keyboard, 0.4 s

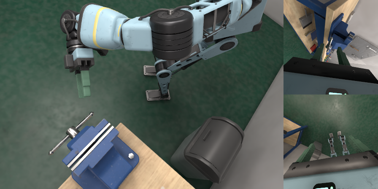R 18 411 723, 0 100 0, -9 0 100, 110. L -48 607 258, 20 33 -92, 32 -91 -26, 43. Camera 1558, 19 90 40, 98 -20 0

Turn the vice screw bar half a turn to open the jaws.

L> a8 r12 w34
